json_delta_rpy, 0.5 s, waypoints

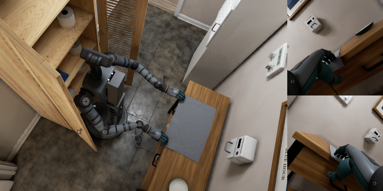R -561 -267 800, -68 -3 -73, -73 -3 68, 64, tips 15 7 124, 21 87 125, 4 86 125, -12 88 121, -27 88 110. L -557 146 797, -68 5 -73, 73 -5 -68, 64, tips 15 -9 124, 21 -88 125, 4 -88 125, -12 -85 122, -27 -84 111. Camera -346 549 2402, 4 -39 -92, -91 -39 13

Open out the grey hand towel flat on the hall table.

{"right": {"position": {"x": -12.4, "y": 0.3, "z": 0.0}, "rotation": {"roll": 0.0, "pitch": 0.0, "yaw": -0.5}, "grip": 0.52, "thumb": {"thumb_x": 0.1, "thumb_y": 8.2, "thumb_z": 0.0}, "index": {"index_x": 0.0, "index_y": -7.6, "index_z": 0.0}, "middle": {"middle_x": 0.0, "middle_y": -5.2, "middle_z": 0.0}, "ring": {"ring_x": 0.0, "ring_y": -8.5, "ring_z": 0.0}, "little": {"little_x": -0.2, "little_y": -2.3, "little_z": -0.2}}, "left": {"position": {"x": -12.7, "y": 1.1, "z": 2.4}, "rotation": {"roll": -0.1, "pitch": -0.2, "yaw": -0.1}, "grip": 0.53, "thumb": {"thumb_x": 0.0, "thumb_y": -5.3, "thumb_z": 0.0}, "index": {"index_x": -0.1, "index_y": 8.9, "index_z": -0.2}, "middle": {"middle_x": 0.0, "middle_y": 6.3, "middle_z": -0.3}, "ring": {"ring_x": 0.0, "ring_y": 5.9, "ring_z": -0.1}, "little": {"little_x": -1.0, "little_y": 0.6, "little_z": -1.2}}}
